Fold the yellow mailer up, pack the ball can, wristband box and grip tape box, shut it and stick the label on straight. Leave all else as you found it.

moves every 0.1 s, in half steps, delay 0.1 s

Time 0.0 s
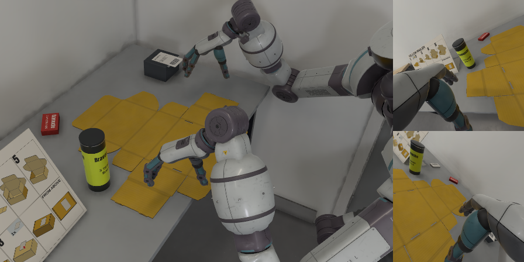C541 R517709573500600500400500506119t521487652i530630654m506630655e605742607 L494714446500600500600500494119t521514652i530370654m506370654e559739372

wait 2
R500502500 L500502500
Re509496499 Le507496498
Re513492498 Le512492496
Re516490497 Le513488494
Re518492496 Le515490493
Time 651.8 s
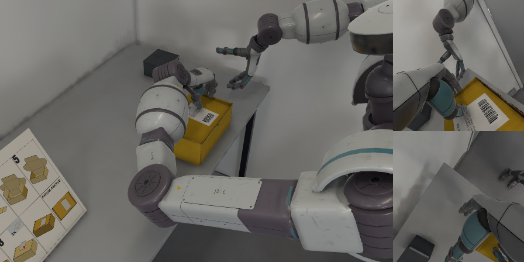C541 R537717598418545537540589479119t521486652i530628654m506630655e675639562 L516722553514595528441531426038t524473654i530414655m506414655e485688408

L495504468
L484506467t499500500
L481506470
L483508470t499501500
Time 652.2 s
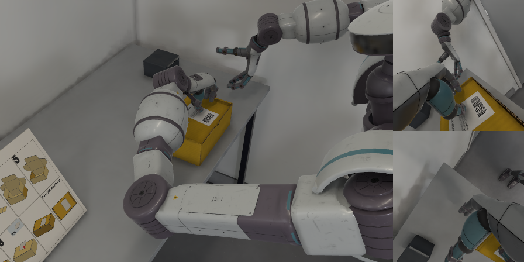C541 R537717597418545536540589479119t521486652i530628654m506630655e675639562 L515723546514595530441532426034t522469653i530414655m506414655e483690402

L484510469
L483512466t499504501
L484510467
L503512474t500508502
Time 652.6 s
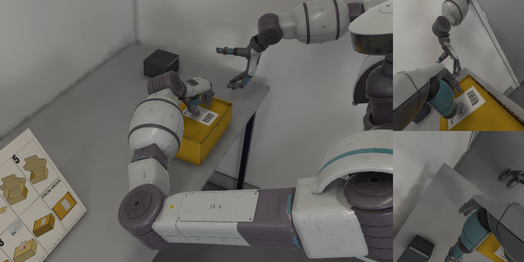C541 R538717597418545536540589479119t521486652i530628654m506630655e675639562 L512723540514594530441532426029t521464652i530414655m506414655e481691396

L523514483t500510502
L529512502t501511502
L524512522t504511502
L522510533t505510502
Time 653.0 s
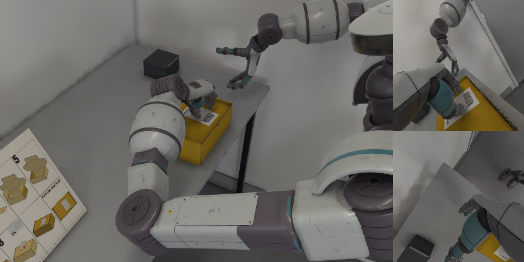C541 R537717597418545537540589479119t521486652i530628654m506630655e675639562 L515723537513595530441532426035t517470653i530414655m506414655e480691393

L521510537t506505501
L521510537t505502501
L521508537t504499500
R499500502 L519506535t502497500
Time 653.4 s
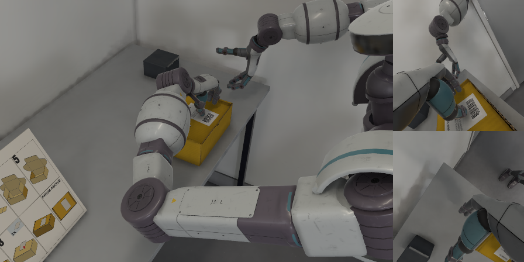C541 R537717597419545537540589479119t521486652i530628654m506630655e675639562 L519722544514595528441531426042t523477654i530414655m506414655e482690400

L520504533t501496499
L525504513t499495499
L530504494
L513504477t498497500
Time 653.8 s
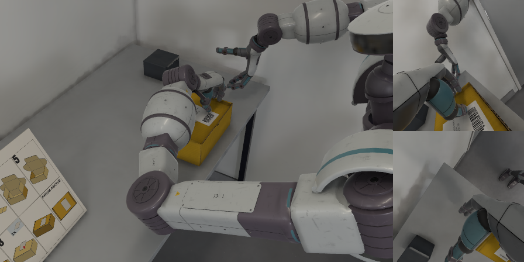C541 R537717598418545537540589479119t521486652i530628654m506630655e675639562 L524723549514595529441531426037t524472653i530414655m506414655e484690405

L496504471t498498500
L484506469t498499500
L482508468
L484510469t499502500
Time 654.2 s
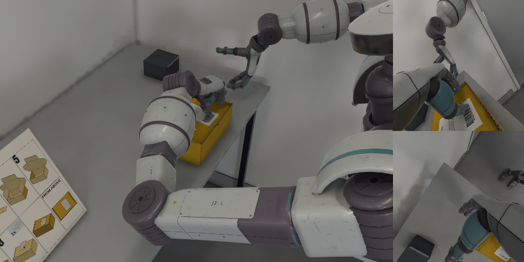C541 R537717597418545537540589479119t521486652i530628654m506630655e675639562 L522724542514595530441532426033t522468653i530414655m506414655e482692399

L484510469
L482510468t500506501
L484510469t500508502
L501512473t500509502
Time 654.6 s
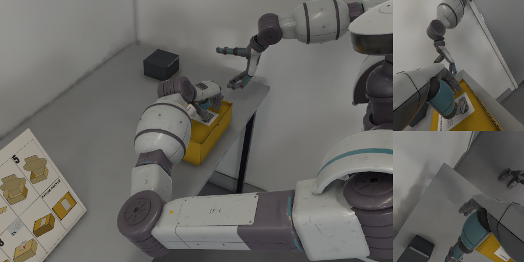C541 R538717597418545536540589479119t521486652i530628654m506630655e675639562 L519724536514594530441532426029t521464652i530414655m506414655e480693392

L519512482t500511502
L526512503t502512502
L523510523t503513502
L522510533t505510502
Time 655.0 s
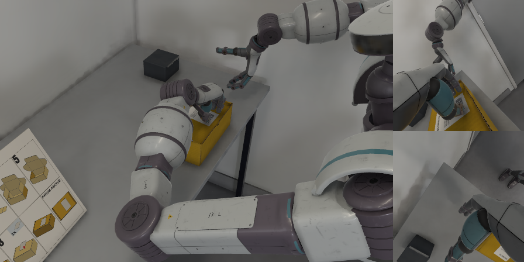C541 R537717597418545537540589479119t521486652i530628654m506630655e675639562 L522724534514595530441532426036t517470653i530414655m506414655e480693390

L521512535t506505502
L521510537t505502501
L519508537t504499501
L521506537t502496500
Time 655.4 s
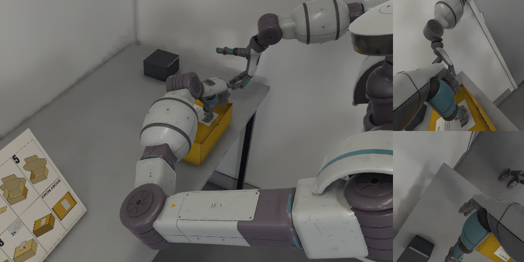C541 R537717597419545537540589479119t521486652i530628654m506630655e675639562 L526723540513595528440530426044t523479654i530414655m506414655e481692397

L517504534t501494500
L513502524t499494499
Lt498495499
Lt498496499
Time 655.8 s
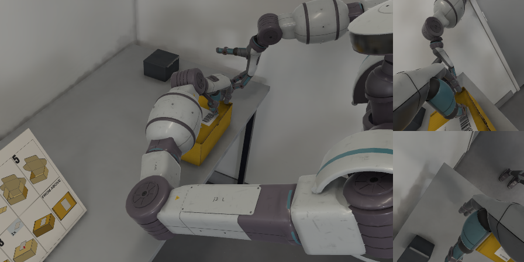C541 R537717598418545537540589479119t521486652i530628654m506630655e675639562 L529723546514595528441531426038t524472654i530414655m506414655e484692403

Lt498498499
hold
L503506499t499500500
L503512499
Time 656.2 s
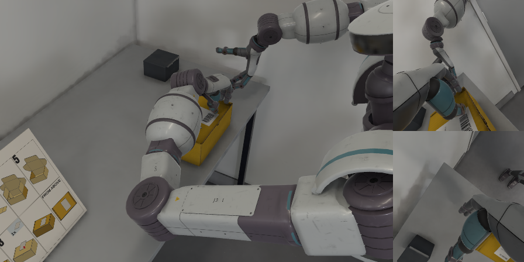C541 R537717597418545537540589479119t521486652i530628654m506630655e675639562 L529723546514595529441532426035t522469653i530414655m506414655e484692403

L501514498
L498514499
hold
L499510504t500504501
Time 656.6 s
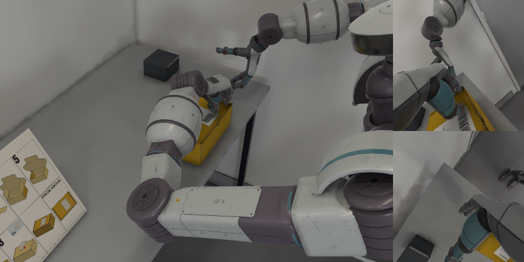C541 R537717597418545537540589479119t521486652i530628654m506630655e675639562 L529724545514595529441532426032t521467653i530414655m506414655e484693402

L494508506
L486508510t500505501
L481506512t499505501
L478506513t497506501
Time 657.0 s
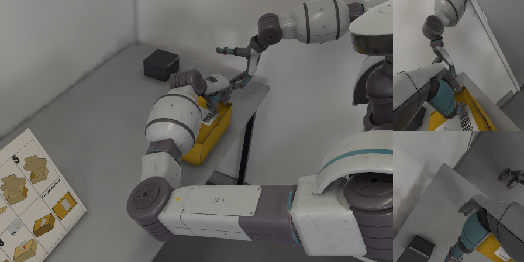C541 R538717597418545537540589479119t521486652i530628654m506630655e675639562 L528724546514595529441531426032t524467653i530414655m506414655e484692403

L477506511t496507501
L477506511
L477506511t495508501
L479508511
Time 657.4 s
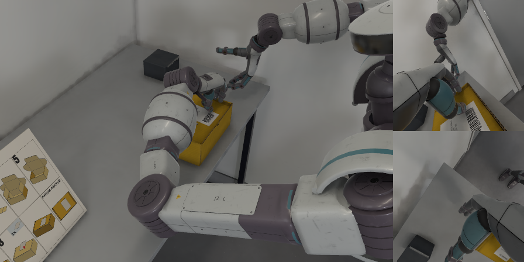C541 R537717597418545537540589479119t521486652i530628654m506630655e675639562 L523723548515595529441532426033t524468653i530414655m506414655e485692404

L479508511t494508501
L477508511
L477508511t494509501
L475508510t494509500
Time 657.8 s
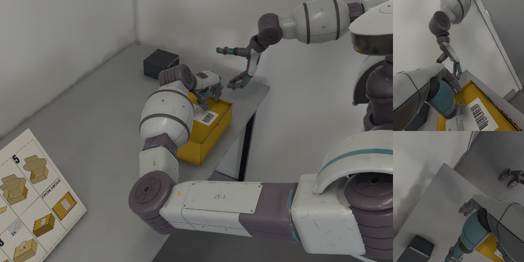C541 R538717597418545537540589479119t521486652i530628654m506630655e675639562 L520723550514595529441532426034t522468653i530414655m506414655e485691406

L477508511
L477508511
L477508511
L477506511
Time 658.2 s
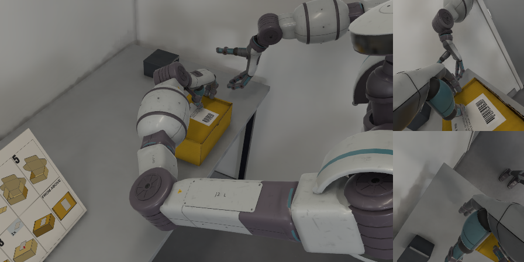C541 R537717597418545537540589479119t521486652i530628654m506630655e675639562 L515723552515595529441532426036t520470653i530414655m506414655e485690408

L476508513
L476506513t497507501
L477506511
L477506511t498506501
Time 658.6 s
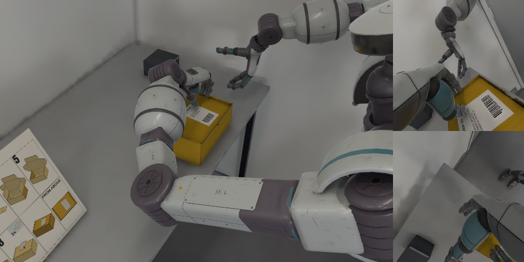C541 R537717597418545537540589479119t521486652i530628654m506630655e675639562 L511722554514595529441532426037t520471653i530414655m506414655e486689410

L477508511
L478508509t498505501
L482508498
L483508488t497505501
